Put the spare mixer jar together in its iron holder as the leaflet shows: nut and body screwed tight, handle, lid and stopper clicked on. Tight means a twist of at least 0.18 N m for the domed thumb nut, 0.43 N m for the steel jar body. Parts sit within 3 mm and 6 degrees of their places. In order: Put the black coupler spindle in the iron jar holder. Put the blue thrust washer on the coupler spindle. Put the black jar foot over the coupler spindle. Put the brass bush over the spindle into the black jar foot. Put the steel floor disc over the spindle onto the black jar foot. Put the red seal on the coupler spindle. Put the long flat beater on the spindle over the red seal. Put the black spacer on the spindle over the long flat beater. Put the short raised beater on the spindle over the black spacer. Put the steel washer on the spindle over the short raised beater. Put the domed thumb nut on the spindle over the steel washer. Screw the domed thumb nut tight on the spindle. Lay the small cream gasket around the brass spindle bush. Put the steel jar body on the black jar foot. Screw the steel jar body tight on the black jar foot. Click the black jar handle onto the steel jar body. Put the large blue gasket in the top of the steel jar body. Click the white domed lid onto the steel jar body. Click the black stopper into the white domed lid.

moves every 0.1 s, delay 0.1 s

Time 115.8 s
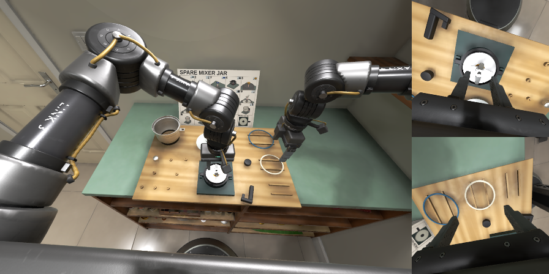C549 R573622338500600500495500400096e620530307 L509630323500600500400500498042e455532330

L446494518500475500500
L441499519500473500500e443498501
L441503519500473500500e443500498
L441505520500473500500e443504495
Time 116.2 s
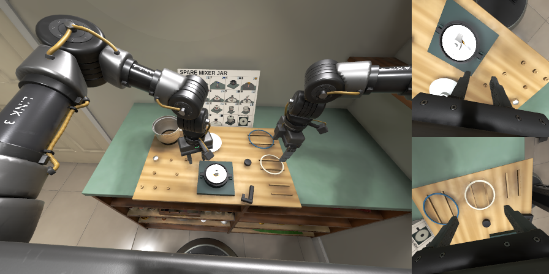C549 R573622338500600500495499400096e620530307 L486627331501600500408501461042e428529331

L442507519500473501500e445507493
L442509519500473501500e449509491
L443511519500474500500e451510488
L447513517500476500500e456510487
